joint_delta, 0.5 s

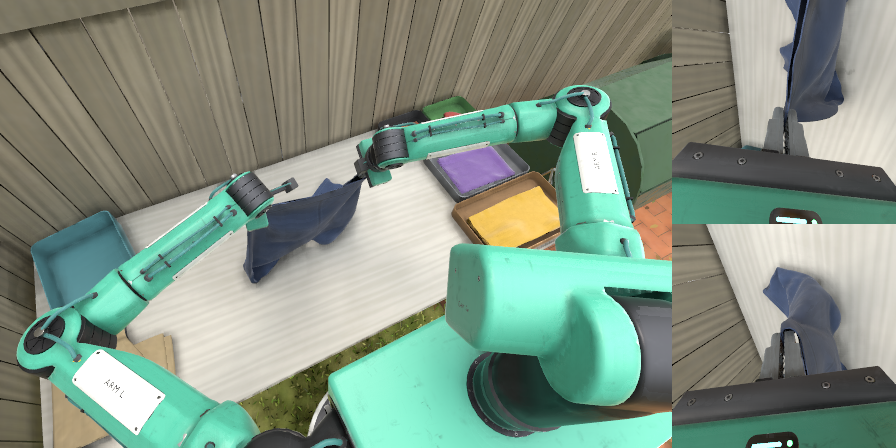R joints 93 42 -104 112 59 -70 172, 625 -173 317, 47 0 -88, -88 7 -47, 3. L joints 75 39 -81 111 54 -82 -27, 626 135 324, 46 -4 -89, -87 14 -46, 3. Torso joints 808. Base. Camera 90 186 1067, 47 -25 -85, -44 -90 2

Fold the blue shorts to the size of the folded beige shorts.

R504500501501505498498498 L503500502500503497500499 T499 B500500500
